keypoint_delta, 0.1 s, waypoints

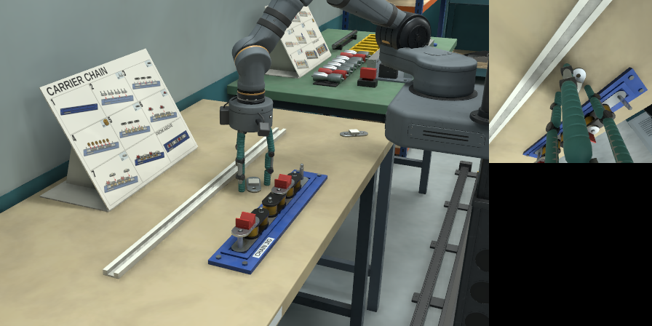R 14 607 1345, -1 100 0, 49 0 87, 66. Base. Camera 1471, 0 39 92, 100 0 0

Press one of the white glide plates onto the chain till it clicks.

R500500501520500533480501464 B500500500
